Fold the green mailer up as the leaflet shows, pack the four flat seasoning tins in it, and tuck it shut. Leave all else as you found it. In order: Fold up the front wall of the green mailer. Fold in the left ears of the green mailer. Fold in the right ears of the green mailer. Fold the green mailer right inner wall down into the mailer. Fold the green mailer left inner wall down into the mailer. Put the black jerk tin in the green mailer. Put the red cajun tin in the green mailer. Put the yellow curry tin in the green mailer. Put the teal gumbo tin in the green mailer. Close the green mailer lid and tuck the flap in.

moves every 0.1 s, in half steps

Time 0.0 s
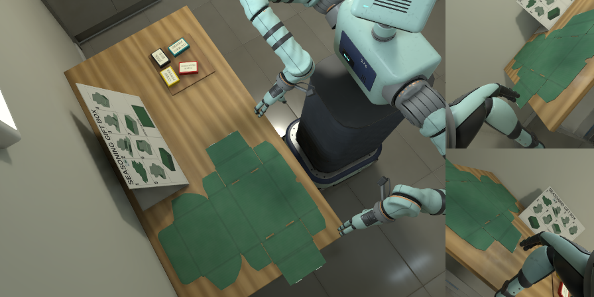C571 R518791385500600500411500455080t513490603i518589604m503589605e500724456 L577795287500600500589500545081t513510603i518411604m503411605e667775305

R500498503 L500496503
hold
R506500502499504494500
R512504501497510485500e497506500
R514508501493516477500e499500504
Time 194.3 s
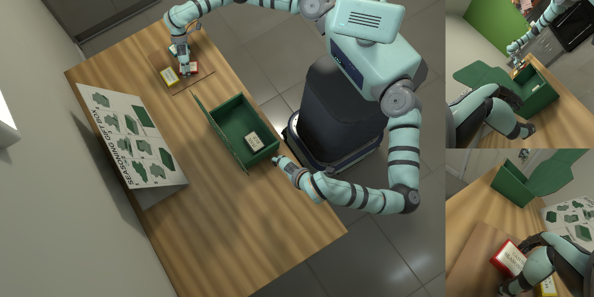C571 R438821447501600500503500400067t513499605i518579605m503579605e493790511 L524793332485598515568521430036t513485604i518437605m503436605e612784304

hold
Rt500503500i500497500m500497500
Rt500505500i500495500m500495500
Ri500495500
Rt500504500i500495500m500495500
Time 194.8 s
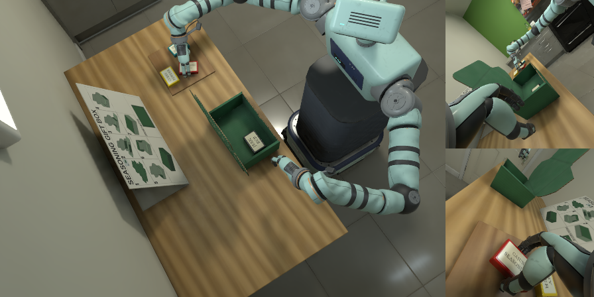C571 R438821447500600500503500400058t513504605i518574605m503575605e493790511 L524793332485598515568521430036t513485604i518437605m503436605e612784304

Rt500504500i500495500m500495500
Rt500504500i500495500m500495500
Rt500504500i500495500m500495500
Rt500504500i500495500m500495500
Rt500499500i500501500m500498500
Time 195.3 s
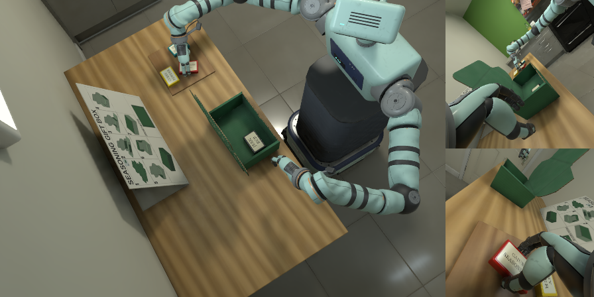C571 R438821447500600500503500400049t513507605i518569605m503569605e493790511 L524793332485598515568521430036t513485604i518437605m503436605e612784304

Rt500508500i500496500
Rt501517499i500491499m500496499
Rt501523497i500486498m500494498
Rt501521497m500493498
R503488500t501521497i499486498m500492499
R503456500
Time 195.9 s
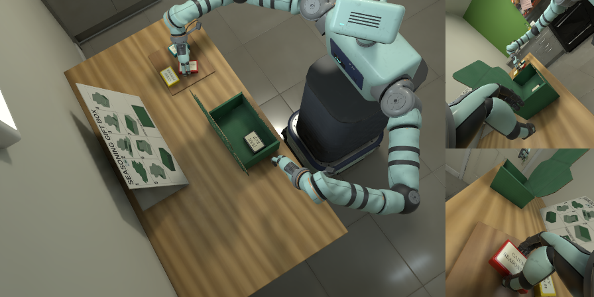C571 R438820447500600500503500400047t513509605i518568605m503569605e493790511 L524793332485598515568521430036t513485604i518437605m503436605e612784304

R507424498500502500500
R513412490500506500500
R522416479500512500500
R538432464500522500500
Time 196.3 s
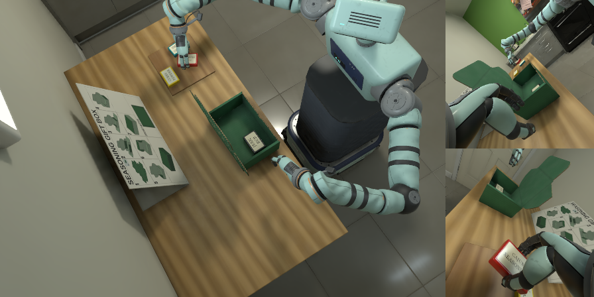C571 R441802444500600500496500400046t513509605i517568605m503568605e492782511 L524793332485598515568521430036t513485604i518437605m503436605e612784304

R552452450500530500500
R559474442500534500500
R560488440497536500500
R560496440497536500500
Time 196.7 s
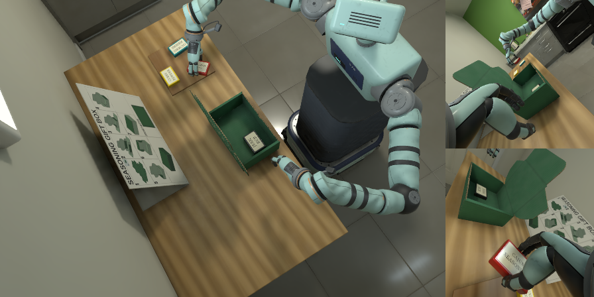C571 R453797431500600500470500405046t513509605i517568605m503568605e494778513 L524793332485598515568521430036t513485604i518437605m503436605e612784304

R563496440498534499500
R564498438498534499500
R562498437500536500500
R563500440500536500500
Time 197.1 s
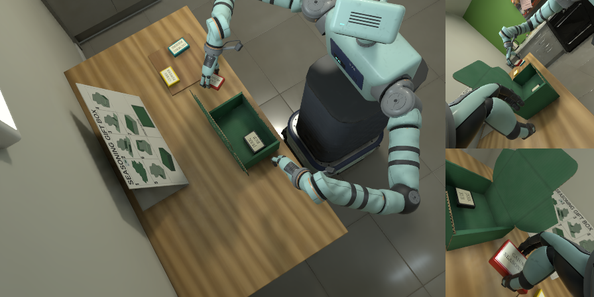C571 R467798417500600501445501416046t513509605i517568605m503568605e491774508 L524793332485598515568521430036t513485604i518437605m503436605e612784304

R564500441498536499500
R564498438498536499500
R562496431498536499500
R561496423497532500500
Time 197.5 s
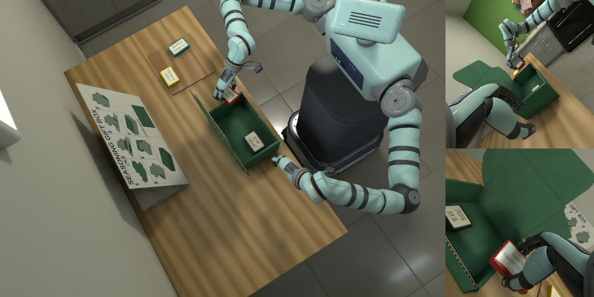C571 R479798404500600500427501432046t513509605i517568605m503568605e488770493 L524793332485598515568521430036t513485604i518437605m503436605e612784304

R556498419499526502500
R550510420500520500500
R542526431498514499500e505510410
R525552456498508499500
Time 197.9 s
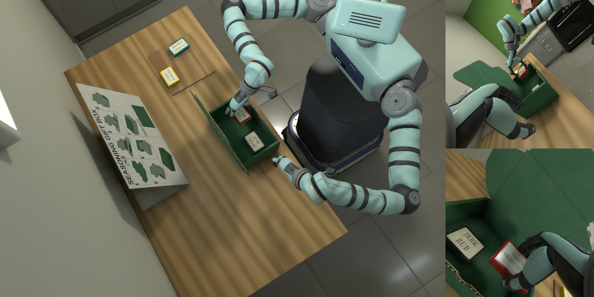C571 R490803385500600500416500445046t513509605i517568605m503568605e488767471 L525793331485598515568521430036t513485604i518437605m503436605e612784304

R511574483
R503580500
R500570503
R500548503
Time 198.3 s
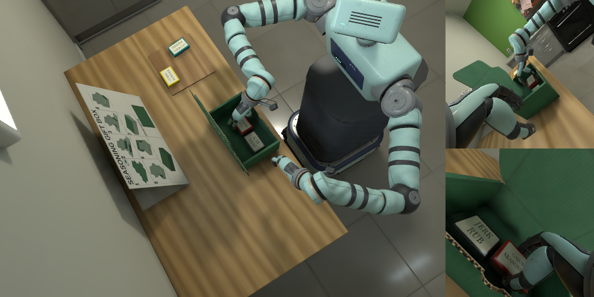C571 R490819384500600500416500446046t513509605i517568605m503568605e487777468 L524793332485598515568521430036t513485604i518437605m503436605e612784304

R502528504
hold
hold
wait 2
R500498503t500521496i500486498
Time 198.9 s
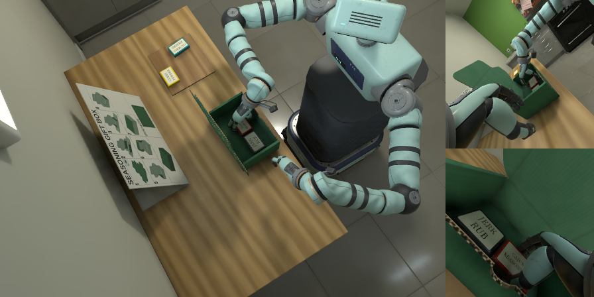C571 R490822384500600500416500446046t513509605i517568605m503568605e487779468 L525793331485598515568521430036t513485604i518437605m503436605e612784304

R499498504
hold
R500496503
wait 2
Rt501515499i500490499m501494499
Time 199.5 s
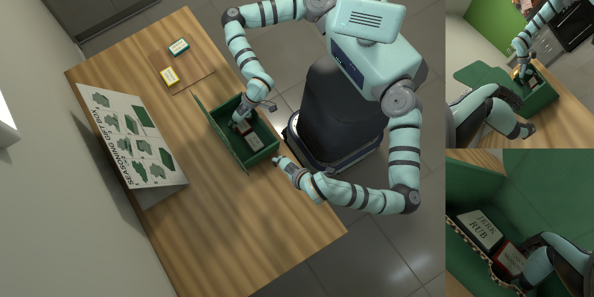C571 R490822384500600500416500446046t512509604i518568605m503568606e487779469 L525793331485598515568521430036t513485604i518437605m503436605e612784304

Rt500504500i500497500m500498500
Rt500499500i500501500m500501500
Rt500499500i500502500m500502500
Rt500499500i500502500m500502500
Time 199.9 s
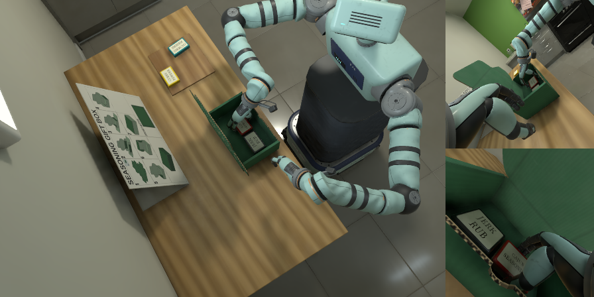C571 R490822384500600500416500446051t512506604i518570605m503570606e487779469 L525793331485598515568521430036t513485604i518437605m503436605e612784304

Rt500498500i500503500m500503500
Rt500495500i500506500m500506500
Rt501493500i500509500m500508500
Ri500507500
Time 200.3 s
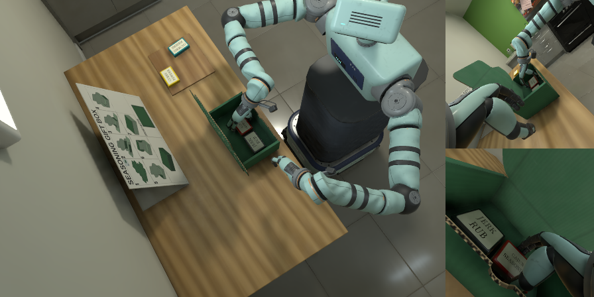C571 R490822384500600500416500446063t512501605i518577606m503577606e487779469 L525793331485598515568521430036t513485604i518437605m503436605e612784304

hold
R502492501t500499500
R502470501
R500444503
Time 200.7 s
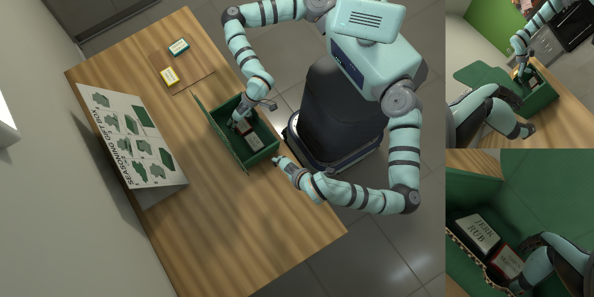C571 R490818384500600500416500446067t512499604i518579605m503579606e487778469 L525793331485598515568521430036t513485604i518437605m503436605e612784304

R500422503
R499410512
R487418536
R476438560
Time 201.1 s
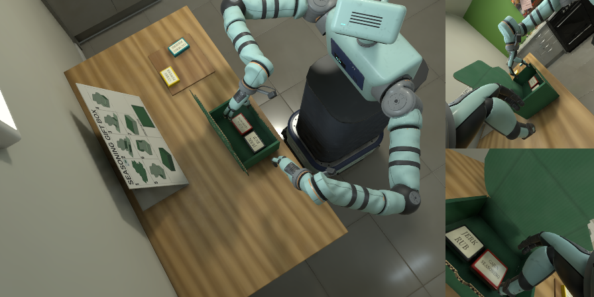C571 R488801389500600500416500446067t512499605i518579605m503579606e487767472 L525793331485598515568521430036t513485604i518437605m503436605e612784304

R465466580500502500500
R456488588
R437496577e502522578
R418498562
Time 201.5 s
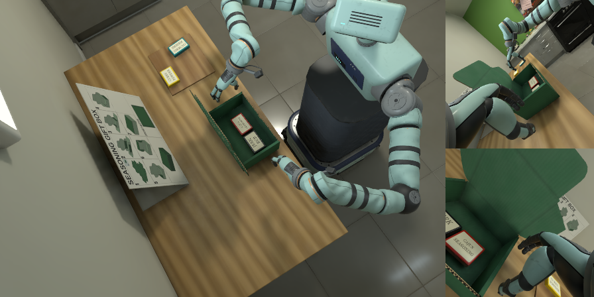C571 R476798406500600499416500446067t512499605i518579605m503579606e488767490 L525793332485598515568521430036t513485604i518437605m503436605e612784304

R409500553
R409502551
R411500552502502501500
R414498552
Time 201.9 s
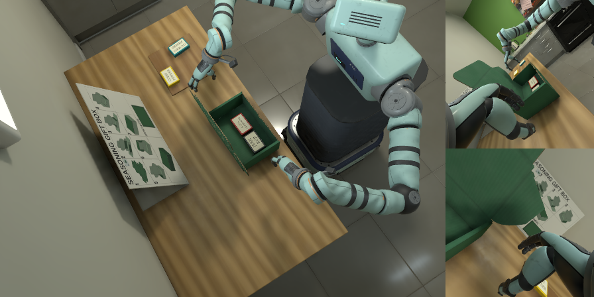C571 R458799415501600500416501446067t512499605i518579605m503579606e489771500 L524793332485598515568521430036t513485604i518437605m503436605e612784304

R414498552499502502500
R414498552
R415498553
R416500551500502503500
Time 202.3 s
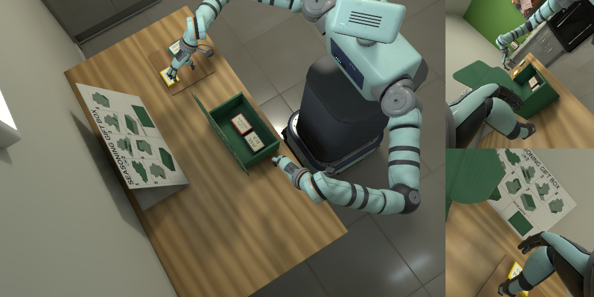C571 R436799428501600500415501447067t512499605i518579605m503579606e490773504 L524793332485598515568521430036t513485604i518437605m503436605e612784304

R415506550
R421518545
R446548533
R470564519
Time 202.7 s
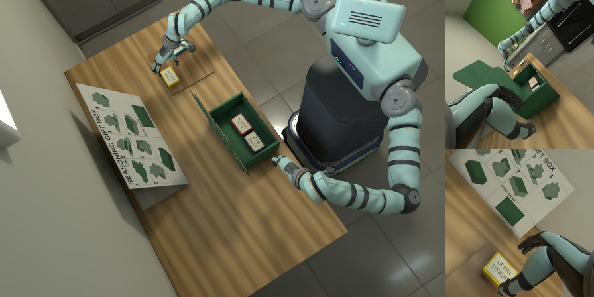C571 R421807437500600500415500447067t512499605i518579605m503579606e490777503 L524793332485598515568521430036t513485604i518437605m503436605e612784304

R487542510
hold
R506496499500502500500
R506496499
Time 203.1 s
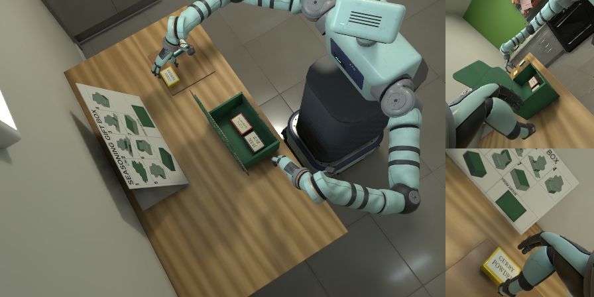C571 R420810438500600500414500448067t512499605i518579605m503579606e490780503 L524793332485598515568521430036t513485604i518437605m503436605e612784304

hold
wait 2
R503496500
R504496498
hold
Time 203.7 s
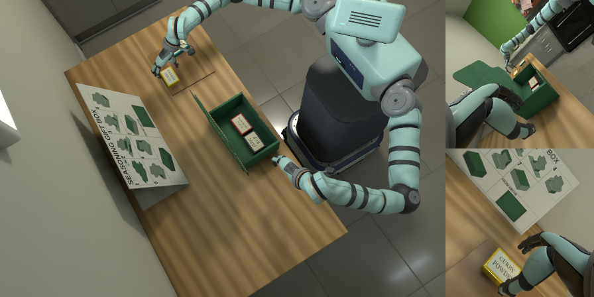C571 R420810438500600500414500448067t512499605i518579605m503579606e490780503 L524793332485598515568521430036t513485604i518437605m503436605e612784304

hold
R502502501
R501522498
R501544498
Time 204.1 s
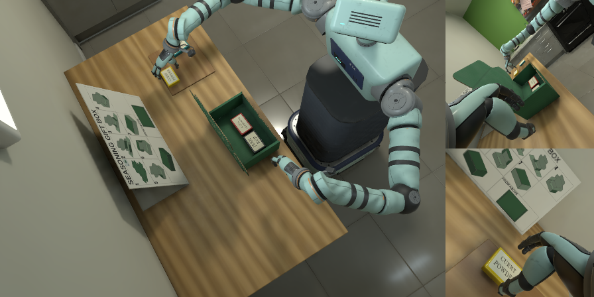C571 R420813437500600500414500448067t512499605i518579605m503579606e490781503 L525793332485598515568521430036t513485604i518437605m503436605e612784304

R501546498
R502534501
R503516502
hold
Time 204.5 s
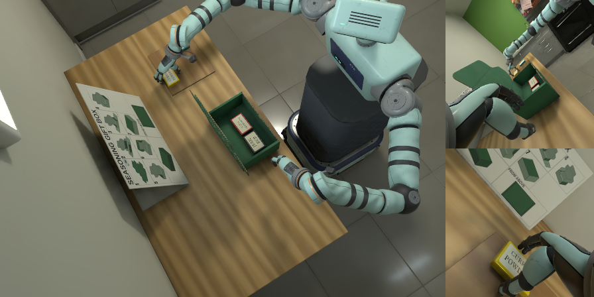C571 R420821437500600500414500448067t512499605i518579605m503579606e490785504 L524793332485598515568521430036t513485604i518437605m503436605e612784304

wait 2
Rt500503500i500498500m500498500
R502498501t500505500i500496500m500495500
Ri500495500
Rt500505500i500495500m500495500
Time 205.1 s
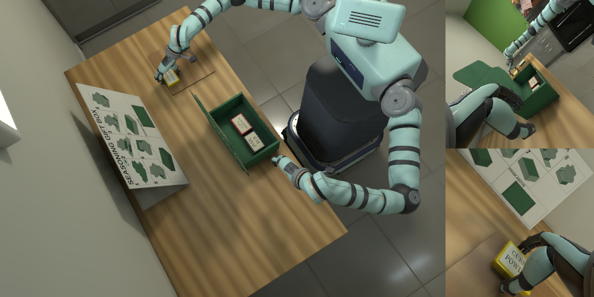C571 R420821437500600500414500448061t513502605i518576605m503576606e490785504 L524793332485598515568521430036t513485604i518437605m503436605e612784304

Rt500505500i500495500m500495500
Ri500495500m500495500
Rt500504500i500495500m500495500
Rt500504500i500495500m500495500
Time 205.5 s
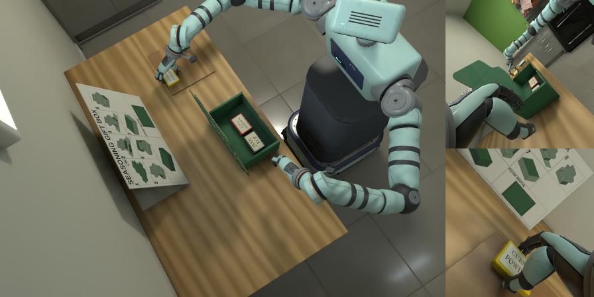C571 R420821437500600500414500448049t513507605i518569605m503569606e490785504 L524793332485598515568521430036t513485604i518437605m503436605e612784304

Rt500499500i499500500m500499500
Rt500508500i500496500m500498499
Rt501517498i500491499m500495498
Rt501523497i500487498m500493498
Rt501521497
R502490501t501522497i500486498m500491499
R502458501
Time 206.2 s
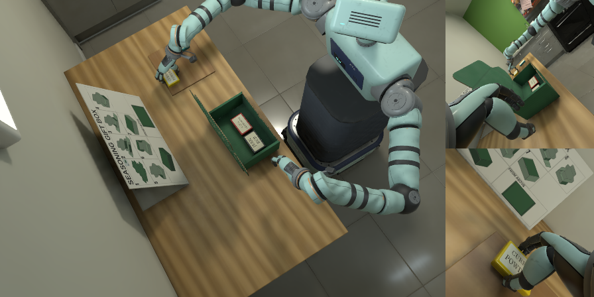C571 R420821437500600500414500448047t513509605i518568605m503569605e490785504 L524793332485598515568521430036t513485604i518437605m503436605e612784304

R504422501
R514408496
R528412487
R552430472
